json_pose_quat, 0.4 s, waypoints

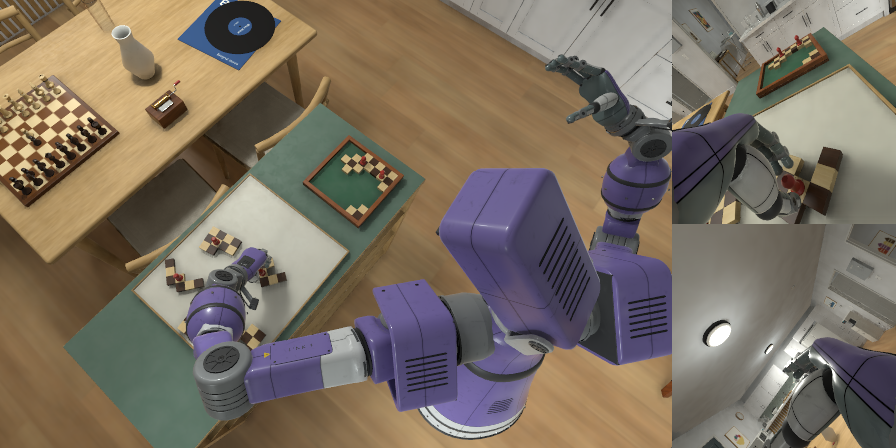R 414 -200 546, 0 99 16, 97 -4 24, 96, tips 15 -12 123, 21 106 124, 4 106 125, -13 107 122. L 292 485 52, 0 0 -100, -83 56 0, 29, tips 15 -25 124, 24 -69 126, 6 -69 125, -10 -40 66. Base. Camera 5 338 1134, 34 -8 -94, -18 -98 2
{"right": {"position": [0.414, -0.200, 0.546], "rotation": [0.468, -0.399, -0.509, -0.602], "gripper": 0.096, "thumb": [0.015, -0.012, 0.123], "index": [0.021, 0.106, 0.124], "middle": [0.004, 0.106, 0.125], "ring": [-0.013, 0.107, 0.122]}, "left": {"position": [0.292, 0.485, 0.052], "rotation": [0.001, -0.468, 0.884, 0.002], "gripper": 0.029, "thumb": [0.015, -0.025, 0.124], "index": [0.024, -0.069, 0.126], "middle": [0.006, -0.069, 0.125], "ring": [-0.010, -0.040, 0.066]}, "base": [0.000, 0.000, 0.000]}

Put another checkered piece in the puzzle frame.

{"right": {"rotation": [0.469, -0.398, -0.509, -0.602]}, "left": {"position": [0.292, 0.485, 0.050], "rotation": [0.003, -0.469, 0.883, -0.002], "gripper": 0.024, "thumb": [0.015, -0.028, 0.124], "index": [0.024, -0.065, 0.126], "middle": [0.006, -0.066, 0.125], "ring": [-0.010, -0.039, 0.065]}}
